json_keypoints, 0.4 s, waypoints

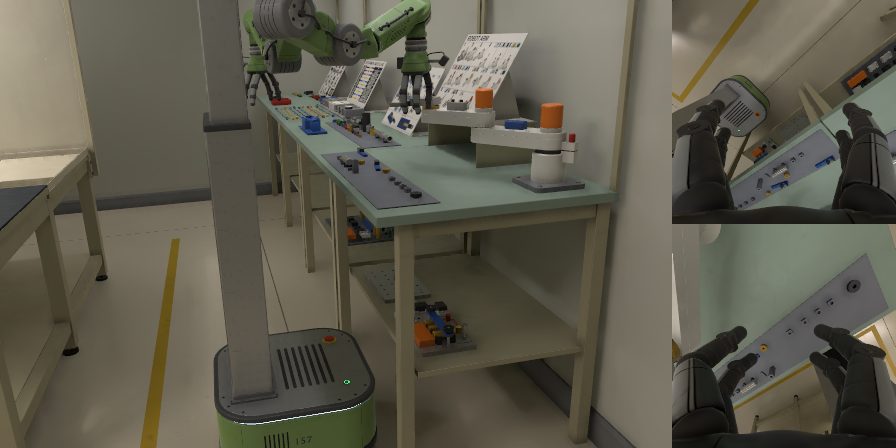R 404 17 995, 1 0 -100, -60 -80 -1, 75, tips 18 -49 147, 18 42 147, -18 39 147, -18 -42 147. L 22 539 992, 0 0 -100, 68 73 0, 126, tips 18 74 147, 18 -74 147, -18 -74 147, -18 74 147. Base. Camera -147 -1569 1196, 18 94 -30, 98 -20 -4
{"right": {"points": [403.3, 16.1, 1115.1, 432.7, 54.4, 995.5, 375.6, -21.1, 994.7], "thumb": [18.4, -48.9, 146.7], "index": [18.4, 41.7, 146.9], "middle": [-18.4, 39.4, 146.7], "ring": [-18.4, -41.7, 146.9]}, "left": {"points": [21.4, 539.6, 1111.9, 71.8, 592.3, 991.8, -28.3, 485.8, 992.0], "thumb": [18.4, 74.0, 146.6], "index": [18.4, -74.1, 146.5], "middle": [-18.4, -74.1, 146.5], "ring": [-18.4, 74.0, 146.6]}, "base": [0.0, 0.0, 0.000]}

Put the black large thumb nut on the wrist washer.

{"right": {"points": [366.1, -66.8, 1035.1, 381.7, -35.9, 915.0, 350.6, -98.8, 915.2], "thumb": [18.4, -33.3, 146.7], "index": [18.4, 29.7, 146.9], "middle": [-18.4, 28.6, 146.8], "ring": [-18.4, -29.9, 146.9]}, "left": {"points": [21.6, 537.9, 1112.2, 71.9, 591.5, 992.5, -28.4, 485.3, 992.0]}, "base": [-0.3, 0.0, 0.000]}
